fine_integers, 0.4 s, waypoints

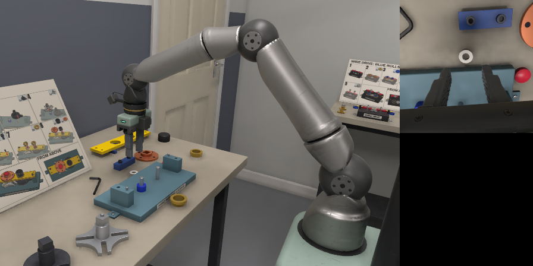R 629 11 942, 0 0 -100, 0 -100 0, 40. Camera 52 833 1360, 38 -86 -33, -90 -43 8
62873,1118,94174,31393,6,44,4045

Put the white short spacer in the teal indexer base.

62764,1128,90570,31391,3,58,4046
